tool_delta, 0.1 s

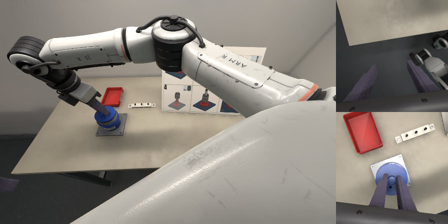R -265 387 295, 9 98 18, 90 0 -44, 21. L -406 318 28, 0 100 0, 100 0 2, 75. Base. Head -30 53. Camera 492, 0 80 60, 100 0 0

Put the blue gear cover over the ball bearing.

R500502500500500500479 L500500500 B500500500 E500500
